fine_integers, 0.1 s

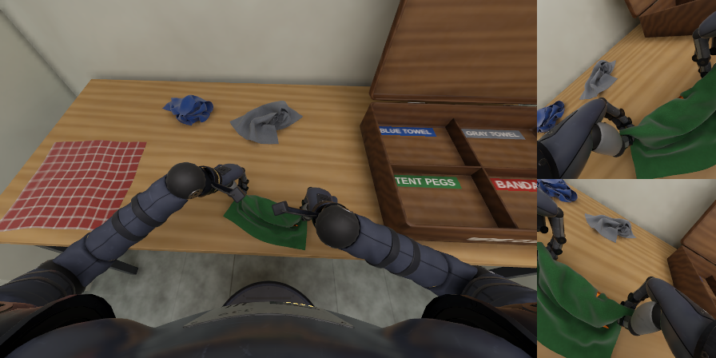R 360 -100 61, 1 14 -99, 98 -21 -2, 0, tips 14 35 125, 24 49 125, 6 51 126, -10 41 57, -22 41 51. L 422 83 60, -7 -12 -99, -92 40 1, 0, tips 15 -40 123, 24 -56 125, 6 -54 125, -10 -42 59, -22 -41 53. Base. Head 0 58. Camera 119 0 621, 53 0 -85, 0 -100 0
35960,-9957,6071,-23668,-19035,-1479,50,1421,3457,12537,2443,4882,12521,636,5131,12606,-1001,4141,5659,-2166,4123,5145,42174,8275,6030,16522,-25212,974,13,1530,-3961,12335,2376,-5563,12542,628,-5384,12452,-984,-4155,5889,-2168,-4072,5349,0,0,0,5,10112

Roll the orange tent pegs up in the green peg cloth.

35948,-9971,6073,-23640,-19032,-1499,0,1628,5194,12025,2130,4024,12242,553,4323,12193,-1046,4286,5563,-2134,4123,5132,42166,8277,6025,16522,-25211,971,34,1531,-4220,12231,2274,-5376,12440,625,-5241,12386,-994,-4204,5836,-2139,-4074,5361,-1,1,-5,-9,10112
